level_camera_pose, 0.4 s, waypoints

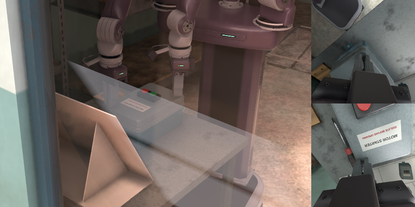R -115 709 1364, 0 100 0, 69 0 -73, 8. L 85 709 1444, 0 100 0, 8 0 -100, 8. Base. Camera 827, 1 46 89, 100 -2 0
R471677591500600500569500427008 L521677611500600500508500400008 B500500500

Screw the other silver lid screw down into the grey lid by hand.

R471677591500600500560500420000 L521677611500600500496500400000 B501500500
